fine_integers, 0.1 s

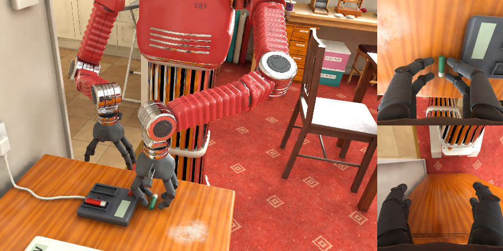R 359 -155 736, 0 0 -100, 0 100 0, 126, tips 18 -74 147, 18 74 147, -18 74 147, -18 -74 147. L 559 54 804, 0 0 -100, 4 -100 0, 24, tips 18 20 147, 18 -20 146, -18 -20 146, -18 19 146. Camera 1155 217 1410, -84 -13 -52, -20 98 8
35943,-15462,73611,-2,-31398,1,12610,1842,-7384,14667,1842,7365,14673,-1842,7365,14673,-1842,-7366,14673,55927,5446,80414,31405,635,-75,2428,1842,2033,14672,1842,-1995,14643,-1842,-1995,14643,-1842,1881,14629

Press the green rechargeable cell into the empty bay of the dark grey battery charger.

35972,-15469,73626,-3,-31404,-1,12610,1842,-7381,14669,1842,7362,14675,-1842,7362,14675,-1842,-7362,14675,55923,5416,80329,31426,642,-68,2514,1842,2093,14614,1842,-2094,14652,-1842,-2094,14652,-1842,2250,14709
